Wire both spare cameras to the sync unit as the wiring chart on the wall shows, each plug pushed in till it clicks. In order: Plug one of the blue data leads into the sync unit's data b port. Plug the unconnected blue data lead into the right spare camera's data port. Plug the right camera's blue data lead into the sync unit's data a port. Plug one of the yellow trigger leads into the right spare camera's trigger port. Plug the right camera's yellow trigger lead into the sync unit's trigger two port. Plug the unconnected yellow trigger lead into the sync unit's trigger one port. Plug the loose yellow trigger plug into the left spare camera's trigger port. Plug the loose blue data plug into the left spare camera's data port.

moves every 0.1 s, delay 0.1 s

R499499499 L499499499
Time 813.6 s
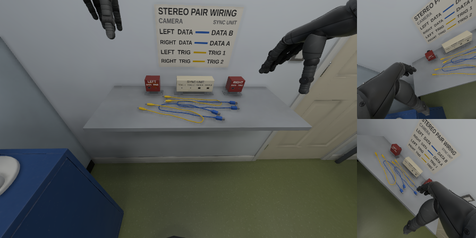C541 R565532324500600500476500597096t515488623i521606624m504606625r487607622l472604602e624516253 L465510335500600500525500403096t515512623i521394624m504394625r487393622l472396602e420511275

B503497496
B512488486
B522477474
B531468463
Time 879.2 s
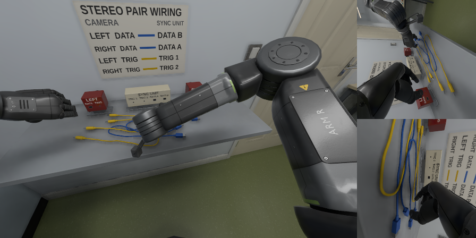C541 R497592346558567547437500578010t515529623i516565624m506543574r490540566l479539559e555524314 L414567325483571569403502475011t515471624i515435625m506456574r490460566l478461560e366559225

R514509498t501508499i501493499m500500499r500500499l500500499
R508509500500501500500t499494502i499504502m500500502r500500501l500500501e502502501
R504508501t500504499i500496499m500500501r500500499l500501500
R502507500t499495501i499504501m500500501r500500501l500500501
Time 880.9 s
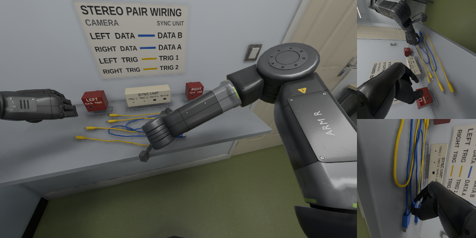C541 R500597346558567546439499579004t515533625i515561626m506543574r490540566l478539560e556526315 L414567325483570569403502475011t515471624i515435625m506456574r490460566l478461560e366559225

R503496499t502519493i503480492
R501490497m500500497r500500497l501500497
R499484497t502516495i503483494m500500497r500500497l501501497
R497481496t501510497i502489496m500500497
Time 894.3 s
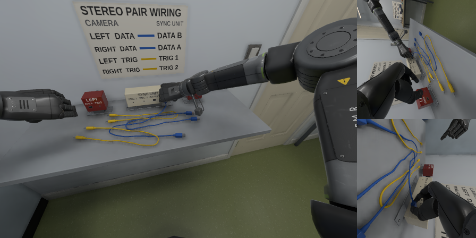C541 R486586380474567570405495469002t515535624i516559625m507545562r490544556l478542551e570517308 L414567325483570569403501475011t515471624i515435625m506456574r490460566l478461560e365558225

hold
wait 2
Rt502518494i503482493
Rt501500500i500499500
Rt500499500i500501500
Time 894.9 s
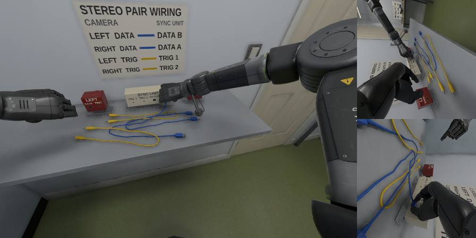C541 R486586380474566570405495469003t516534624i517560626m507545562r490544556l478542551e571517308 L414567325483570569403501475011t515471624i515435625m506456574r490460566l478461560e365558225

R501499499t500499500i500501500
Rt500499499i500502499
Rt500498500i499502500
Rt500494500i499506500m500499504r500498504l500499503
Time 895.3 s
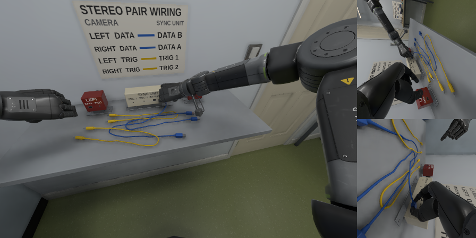C541 R486586380474566570405495469008t515531624i516563626m507545563r490543556l478542551e571516308 L414567324483571569403502475011t515471624i515435625m506456574r490460566l478461560e365558224

Ri499504500r500499503
Rt500497500m500499507r500498506l501498506
R501499499m500500505r500499504l500499503
R501498499r500500504
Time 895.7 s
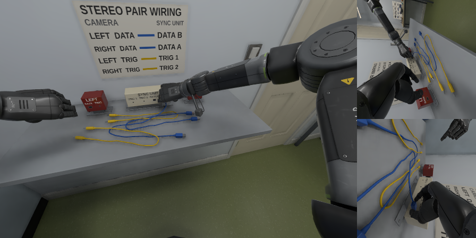C541 R486586380474566570405495469013t515527624i515567625m507543569r490541562l478540556e571516308 L414567324483570569403502475011t515471624i515435625m506456574r490460566l478461560e365558224

R501496498m500500502r500500502l500500502
R502493497500501500500m500500502r500500502
R502490494500504500500m500500502r500500502
R502488493500509500500m500500502r500500502l501500502
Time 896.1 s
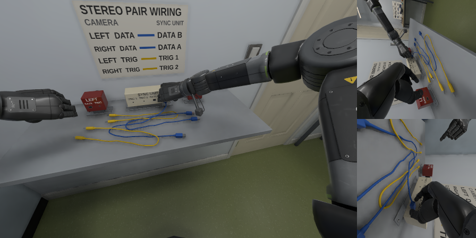C541 R487583378477566571404495473013t515527624i515567625m507543572r490541565l478540558e571514306 L414567324483571569403501475011t515471624i515435625m506456574r490460566l478461560e365558224

R501489492500514500500m499500502r500499501
R500490492500518500500r500499501
R500492492500520500500m500500501l500499501
R500492493500521500500
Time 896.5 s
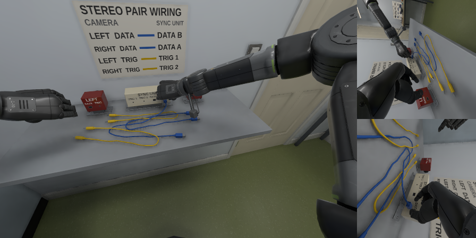C541 R487580376494567574400495497013t515527624i515567625m506543574r490540566l479539560e571510304 L414567324483570569403502475011t515471624i515435625m506456574r490460566l478461560e365558224

R500493493500522500500e490494498
R501493493500522499500e492499501
R501494493499521499500e494506505
R502495494499521499500e493510508
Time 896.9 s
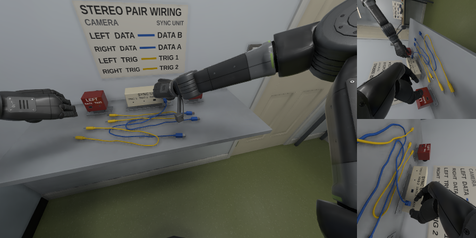C541 R488578374514567573403496522013t515527624i515567625m507543574r490540566l479539560e568509304 L414567324483571569403502475011t515471624i515435625m506456574r490460566l478461560e365558225

R503497496500521500500e492513510
R505499497500521500500e491515511
R508501499500521499500e487511509
R510501500500521499500e482504505
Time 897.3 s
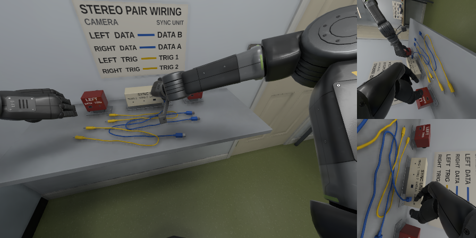C541 R491578372537568564415497552013t515527624i515567625m507543574r490540566l479539560e565514308 L414567324483570569403502475011t515471624i515435625m506456574r490460566l478461560e365558224

R510501501500521499500e477499502
R509502501500521500500
R509502501500521500500
R509501500500521500500
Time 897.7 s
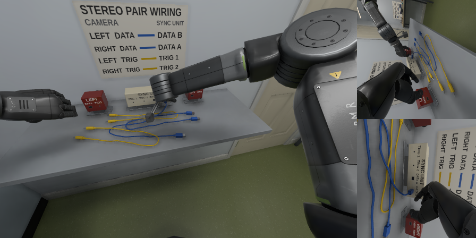C541 R495579372552568553430497572013t515527624i515567625m507543574r490540566l479539560e556514309 L414567324483571569403502475011t515471624i515435625m506456574r490460566l478461560e365558225

R510501500500521499500e480509505
R510501500500521499500e484518509
R510502500499521499500e486525512
R511503500499522500500e489528512
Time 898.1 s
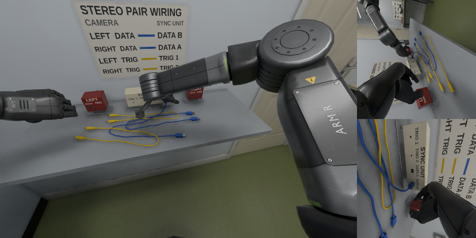C541 R499580372565567535454498589013t515527624i515567625m507543574r490540566l479539560e550520312 L414567324483571569403501475011t515471624i515435625m506456574r490460566l478461560e365558225

R511502500500521500500e485521508
R511503500500521499500
R510502501500521499500
R511505500500520499500
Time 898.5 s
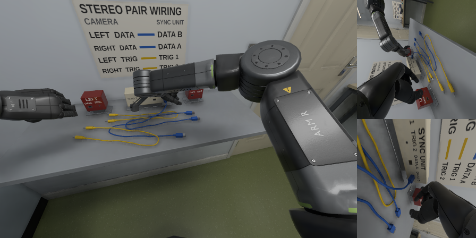C541 R503581371572567515481499598013t515527624i515567625m507543574r490540566l479539560e544527314 L414566324483571569403502475011t515471624i515435625m506456574r490460566l478461560e365558224

R514507500500516499500
R517512500500511500500
R519517499500506500500
R518518498500503500500
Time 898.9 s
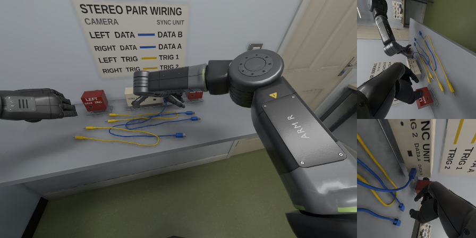C541 R509586371574567502498499600013t515527624i515567625m507543574r490540566l479539560e543531315 L414566324483571569403502475011t515471624i515435625m506456574r490460566l478461560e366558224

R514513497
R508506498
R504502498
R502500499
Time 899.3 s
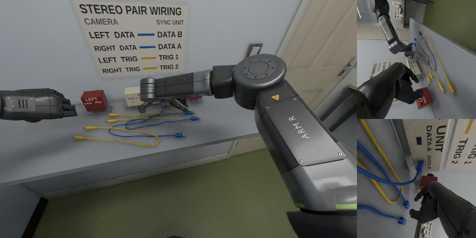C541 R512590370574567501499499600013t515527624i515567625m507543574r490540566l479539560e546532316 L414566324483570569403502475011t515471624i515435625m506456574r490460566l478461560e365558224

hold
hold
R503503500
R504507500500499500500
R505511499500498500500
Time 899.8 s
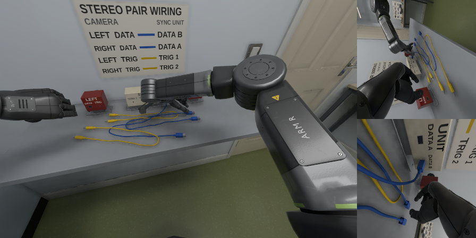C541 R513592370574567502498500600013t515527624i515567625m507543574r490540566l479539560e546533316 L414566324483571569403502475011t515471624i515435625m506456574r490460566l478461560e365558224

R505512499e502503501
R504511499
R503509499
R502507499
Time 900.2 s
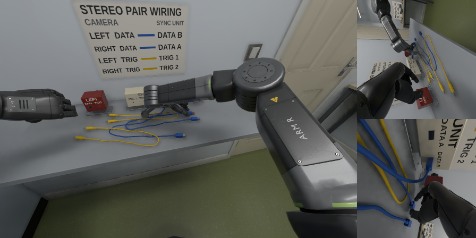C541 R514597370574567503497499600013t515527624i515567625m507543574r490540566l479539560e547535316 L414567324483570569403502475011t515471624i515435625m506456574r490460566l478461560e365558224

R503505500
hold
R503503499
hold
hold
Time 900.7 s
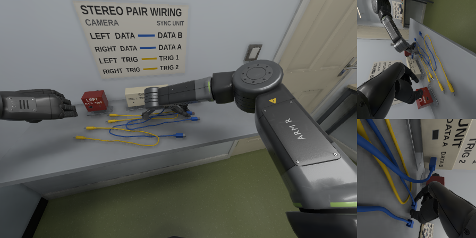C541 R514597371574567503497499600013t514527624i515566625m507543574r490540566l479539560e547535317 L414567325483571569403502475011t515471624i515435625m506456574r490460566l478461560e366558225

Rt501505500i500495500
R503503499
Rt501505500
Rt501505500i501493500
hold
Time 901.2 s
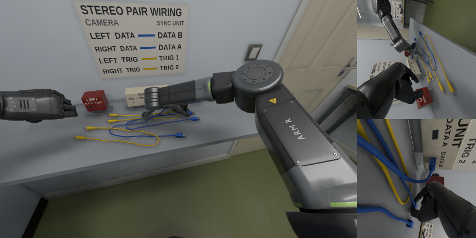C541 R514597371574567503497498600007t514532624i515564626m507543574r490540566l479539560e547535317 L414567325483571569403502475011t515471624i515435625m506456574r490460566l478461560e366558225

Rt501505500i501492499
R503503498t501505500i502490499
R503500498t501504499i502491498l500500499
R502496499t502510496i503484495m500500498r500500498l501501498
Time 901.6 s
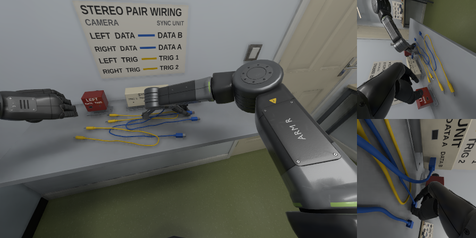C541 R514597371574567503497498600003t515534625i515562627m507543574r490540566l479539560e547535317 L414567325483571569403502475011t515471624i515435625m506456574r490460566l478461560e366558225

R501491500t502517493i504478491m500500497r500500497l501500497
R499485500i503483493m500500497r500500497l501500497
R498480499t501512496i501490496m500500497r500500497l501500497
R497483498t501510497i500492497m500500497r500500497
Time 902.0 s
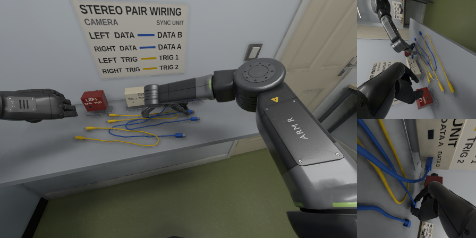C541 R514593371574567503497499600002t515534624i517559626m507543571r490540563l479539557e547533316 L414567324483571569403501475011t515471624i515435625m506456574r490460566l478461560e365558224

R499490499t501509498i500490497m500500497r500500497l500500498
Rm500500497r500500497l500500498
Rm500500497l500500498
Rm500500497r500501497l500501498
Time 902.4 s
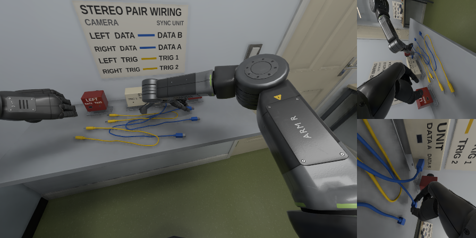C541 R513590371574567503497499600003t515534624i515560626m507543567r491540559l479539554e547532316 L414567324483570569403502475011t515471624i515435625m506456574r490460566l478461560e365558224

hold
Rm500501498l500501499
R501499499500498500500r499501499l500501499
R502498499500495500500
R504498498500490500500
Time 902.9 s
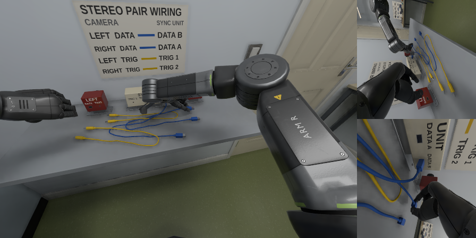C541 R513590371574567504495500600004t515534625i515560626m507545564r490541557l479541552e548532316 L414567324483571569403502475011t515471624i515435625m506456574r490460566l478461560e365558224

R506497498500485501500m500500499r500502499l500501500e521490498
R507497499500481501500e527489497
R507497500501479500500e530490496
R507497500501479500500e531491495
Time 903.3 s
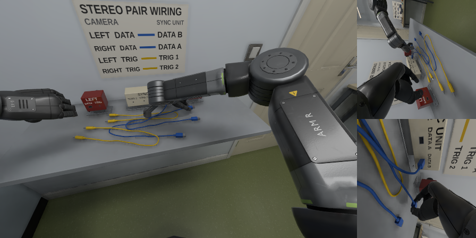C541 R514589371572567519475499597004t515534625i515560626m507545563r490543556l478542551e558528315 L414567324483570569403502475011t515471624i515435625m506456574r490460566l478461560e365558224

R507496500500478500500
R507496500500479501500
R508496500500479501500
R508497501500479501500
